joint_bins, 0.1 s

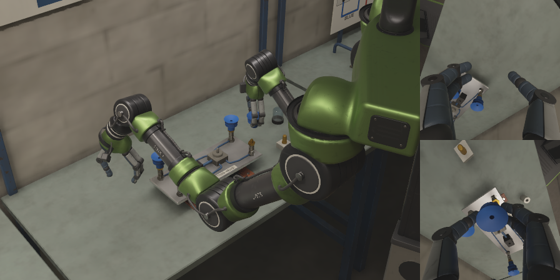R joints 19 9 120 -19 -96 -156, 484 -390 184, -3 4 -100, -64 77 5, 34, tips 0 -25 144, 12 26 146, -12 26 146. L joints -18 37 80 -16 -84 -155, 690 55 206, -7 -1 -100, 98 17 -7, 64, tips 0 41 145, 12 -40 146, -12 -40 146. Torso joints 651. Base. Camera -142 1070 1284, 38 -70 -60, -89 -46 -2

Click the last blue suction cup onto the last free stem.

126 127 128 127 128 130 38 128 128 128 128 128 128 128 128 128 128 128 128 128 128 128 130 128 128 128 128 128 128 128 128 128 128 128 128 128
